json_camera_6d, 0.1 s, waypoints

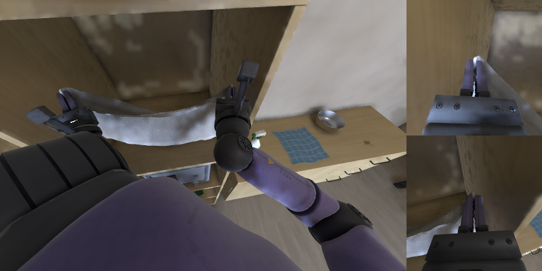R 71 -108 339, 12 -77 63, 99 6 -12, 3. L -350 -97 344, -53 -84 11, 82 -47 33, 3. Head 35 55. Camera 1749, 0 -57 -82
{"right": {"position": [0.071, -0.108, 0.339], "rotation": [-0.053, -0.640, -0.766, 0.991, 0.060, -0.118], "gripper": 0.003}, "left": {"position": [-0.350, -0.097, 0.344], "rotation": [0.227, -0.267, -0.937, 0.817, -0.471, 0.332], "gripper": 0.003}, "head": [0.609, 0.960]}

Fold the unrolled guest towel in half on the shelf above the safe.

{"right": {"position": [0.070, -0.108, 0.340], "rotation": [-0.049, -0.651, -0.757, 0.991, 0.060, -0.116], "gripper": 0.000}, "left": {"position": [-0.350, -0.097, 0.344], "rotation": [0.227, -0.266, -0.937, 0.816, -0.473, 0.332], "gripper": 0.000}, "head": [0.617, 0.959]}
